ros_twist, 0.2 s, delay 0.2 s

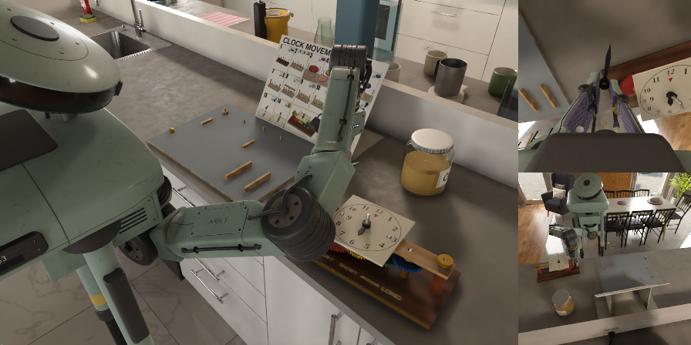R 657 -151 162, 1 0 -100, -20 -98 0, 16. Base. Camera 25 -621 719, 51 62 -60, 75 -66 -5

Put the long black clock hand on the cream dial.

twist: {linear: {x: -0.105, y: -0.198, z: 0.046}, angular: {x: 0.00, y: 0.04, z: 0.63}}
gripper: {position: 0.008}
cmd_vel: {linear: {x: 0.000, y: 0.000}, angular: {z: 0.00}}
